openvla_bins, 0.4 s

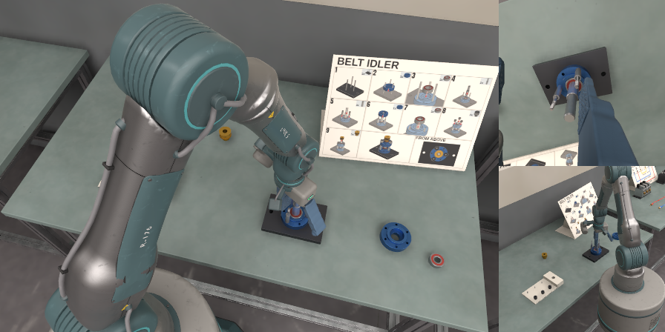R 93 98 926, 4 54 84, -70 -59 41, 90. Base. Camera 938, -3 -56 -83

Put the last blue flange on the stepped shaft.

174 115 103 133 122 129 255 128 128 128
